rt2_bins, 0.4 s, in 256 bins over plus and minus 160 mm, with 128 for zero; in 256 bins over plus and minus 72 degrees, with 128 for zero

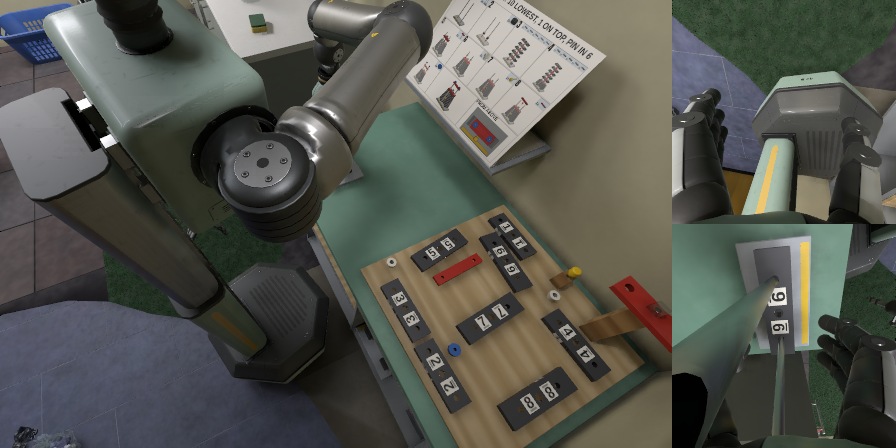R 459 123 1006, 0 1 -100, -96 27 0, 75, tips 0 -48 145, 23 45 147, 0 45 147, -23 45 146. L -22 363 471, -17 -12 -98, 96 -25 -13, 126, tips 0 76 145, 23 -74 147, 0 -74 147, -23 -74 147. Base. Camera -36 -481 1701, 34 38 -86, 77 -64 2

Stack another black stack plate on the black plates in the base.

0 128 126 213 128 128 128 103 128 128 128 128 128 128 128 128 128 128 128 128 128 128 128 128 128 128 0 128 128 128 128 128 128 128 128 128 128 128 128 128 128 128
